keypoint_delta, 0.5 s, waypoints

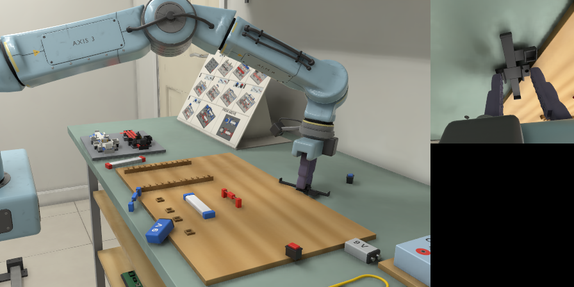R 192 309 843, -14 99 -7, -47 -13 -87, 36. Base. Camera 333, 0 27 96, 100 0 0

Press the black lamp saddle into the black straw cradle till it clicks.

R500500500483495469517505531 B500500500
